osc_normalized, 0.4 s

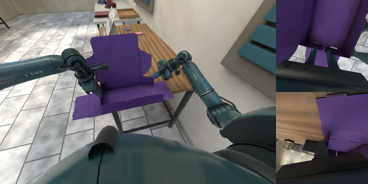R 554 -225 835, 28 65 -71, -93 0 -37, 0. L 487 88 859, 11 -14 -98, -99 -3 -11, 32. Base. Head -14 49. Camera 104 -19 1253, 64 -16 -75, -25 -97 0

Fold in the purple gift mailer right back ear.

[-0.100, 0.029, 0.010, -0.210, -0.341, 0.252, 1.00, 0.000, 0.000, 0.000, 0.000, 0.000, 0.000, 0.39, 0.000, 0.000, 0.000, 0.000, 0.000]
